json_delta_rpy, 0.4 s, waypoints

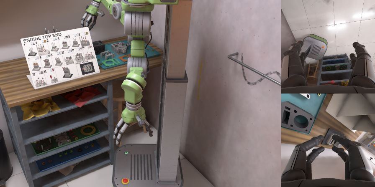R 426 -551 1012, 39 28 -88, 36 83 43, 21, tips 18 -19 147, 18 19 147, -18 18 147, -18 -19 146. L 100 469 923, 0 0 -100, 93 37 0, 126, tips 18 74 147, 18 -74 147, -18 -74 147, -18 74 147. Base. Camera 103 1474 1782, -2 -84 -54, -100 1 2

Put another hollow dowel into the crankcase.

{"right": {"position": {"x": -5.4, "y": -2.3, "z": 1.0}, "rotation": {"roll": 0.1, "pitch": -0.3, "yaw": 0.0}, "index": {"index_x": 0.0, "index_y": -0.5, "index_z": -0.1}, "middle": {"middle_x": 0.0, "middle_y": -0.4, "middle_z": -0.1}, "ring": {"ring_x": 0.0, "ring_y": -0.1, "ring_z": 0.0}}, "left": {"position": {"x": -4.7, "y": -1.8, "z": 1.6}, "rotation": {"roll": 0.1, "pitch": -0.3, "yaw": 0.0}}, "base": {"forward": -1.4, "left": -0.6, "turn_left": 0.0}}
